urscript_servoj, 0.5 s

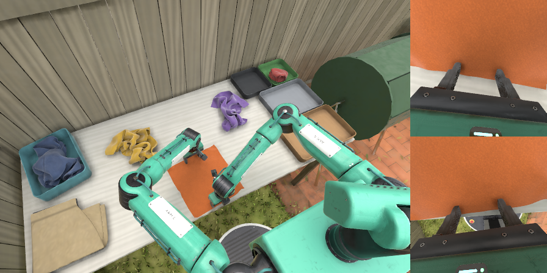R joints 83 -2 -115 104 76 -68 104, 372 107 15, 0 0 -100, 10 -100 0, 72. L joints 84 26 -111 82 87 -66 -116, 635 132 16, 0 0 -100, -10 100 0, 68. Torso joints 665. Base. Camera 144 320 1067, 47 -25 -85, -44 -90 2
servoj([1.4487, -0.0282, -2.0094, 1.8159, 1.3251, -1.1900, 1.8211]) # right
rq_move(88) # right
servoj([1.4617, 0.4491, -1.9336, 1.4339, 1.5212, -1.1523, -2.0291]) # left
rq_move(98) # left
set_torso([0.665])
set_base([0.000, 0.000, 0.0000])

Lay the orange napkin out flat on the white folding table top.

servoj([1.4434, -0.0264, -2.0114, 1.8122, 1.3206, -1.1851, 1.8193]) # right
rq_move(97) # right
servoj([1.4559, 0.4468, -1.9337, 1.4272, 1.5182, -1.1487, -2.0322]) # left
